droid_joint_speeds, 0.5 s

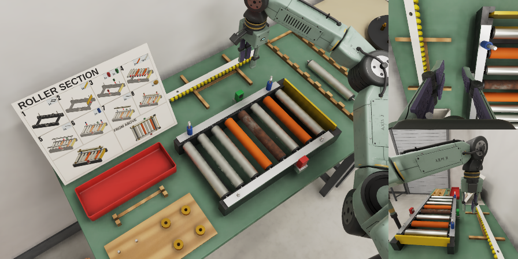R joints 46 111 -82 70 107 -103 116, 810 -92 1018, 1 -1 -100, -100 -1 -1, 32. Torso joints 618. Base. Camera 236 486 1815, 46 -29 -84, -55 -84 -2

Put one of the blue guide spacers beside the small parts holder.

[0.49, 0.00, 0.17, 0.56, 0.11, 0.02, 0.11, 0.73, -0.001, 0.000, 0.000, 0.000]
